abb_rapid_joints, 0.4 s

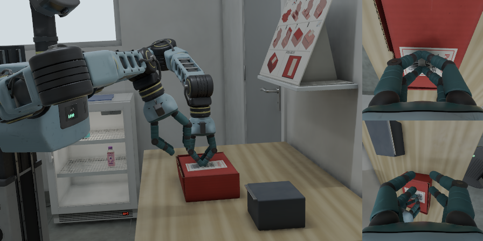R joints 106 45 -94 130 83 -81 -109, 419 -92 181, 37 9 -93, -90 -23 -38, 26, tips 19 -21 131, 19 21 131, -19 21 131, -19 -21 131. L joints 108 30 -115 101 -77 72 80, 457 95 86, -1 0 -100, 97 24 -1, 0, tips 19 3 129, 19 -6 130, -19 -5 131, -19 4 131. Torso joints 659. Base. Camera 598 -1108 433, -16 97 -18, 99 15 -5
T_ROB_R: MoveAbsJ [106.3,45.3,-93.8,129.5,82.6,-81.3,-108.6], vmax, fine, tool0;
T_ROB_R: g_MoveTo 25.8;
T_ROB_R: Set_thumb [18.5,-21.1,131.4];
T_ROB_R: Set_index [18.6,20.9,130.6];
T_ROB_R: Set_middle [-18.6,21.1,131.3];
T_ROB_R: Set_ring [-18.6,-21.3,131.2];
T_ROB_L: MoveAbsJ [108.3,29.9,-115.0,101.2,-76.6,72.1,79.8], vmax, fine, tool0;
T_ROB_L: g_MoveTo 0.0;
T_ROB_L: Set_thumb [18.7,2.9,129.2];
T_ROB_L: Set_index [18.6,-6.0,130.3];
T_ROB_L: Set_middle [-18.6,-5.0,130.8];
T_ROB_L: Set_ring [-18.6,3.7,130.6];
Set_torso [659.1];
Set_base [0.0,0.0,0.0];

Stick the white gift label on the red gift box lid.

T_ROB_R: MoveAbsJ [106.3,45.3,-93.8,129.4,82.6,-81.2,-108.8], vmax, fine, tool0;
T_ROB_R: Set_index [18.6,20.9,130.5];
T_ROB_R: Set_middle [-18.6,20.9,131.4];
T_ROB_L: MoveAbsJ [106.4,28.4,-114.6,93.6,-76.0,73.1,74.2], vmax, fine, tool0;
T_ROB_L: g_MoveTo 0.2;
T_ROB_L: Set_thumb [18.2,-25.5,108.2];
T_ROB_L: Set_index [18.6,35.1,92.6];
T_ROB_L: Set_middle [-18.6,37.4,91.1];
T_ROB_L: Set_ring [-18.6,-38.5,90.3];
Set_base [0.2,0.1,0.0];
